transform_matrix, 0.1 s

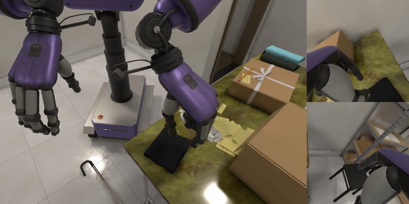R 750 36 914, 0 0 -100, 100 0 0, 168, tips 26 -18 216, 37 182 218, 7 183 219, -22 184 213, -49 181 180. L 807 459 876, 0 0 -100, -51 -86 0, 19, tips 36 -50 218, 36 -112 219, 10 -76 130, -17 -71 117, -37 -68 105. Camera 1140 380 1355, -71 -5 -71, -9 100 1
right matrix: -0.001 1.000 -0.001 0.750 1.000 0.001 0.000 0.036 0.000 -0.001 -1.000 0.914; gripper: 0.168; thumb: 0.026 -0.018 0.216; index: 0.037 0.182 0.218; middle: 0.007 0.183 0.219; ring: -0.022 0.184 0.213; little: -0.049 0.181 0.180
left matrix: 0.858 -0.513 -0.001 0.807 -0.513 -0.858 0.000 0.459 0.000 0.000 -1.000 0.876; gripper: 0.019; thumb: 0.036 -0.050 0.218; index: 0.036 -0.112 0.219; middle: 0.010 -0.076 0.130; ring: -0.017 -0.071 0.117; little: -0.037 -0.068 0.105

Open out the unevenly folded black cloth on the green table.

right matrix: -0.001 1.000 0.000 0.751 1.000 0.001 0.000 0.036 0.000 0.000 -1.000 0.914
left matrix: 0.858 -0.514 0.002 0.804 -0.514 -0.858 0.008 0.452 -0.002 -0.008 -1.000 0.866; little: -0.037 -0.068 0.104
